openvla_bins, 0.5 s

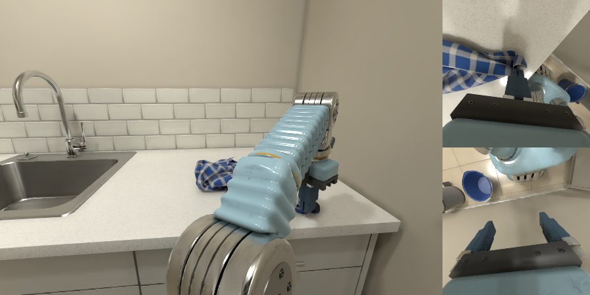R 353 309 -116, 0 96 29, -9 -29 95, 94. L 204 135 450, 10 93 36, 51 26 -82, 2. Camera 1203, 0 -96 -29

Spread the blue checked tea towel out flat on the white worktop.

128 128 128 128 128 128 255 128 126 125 127 126 127 93
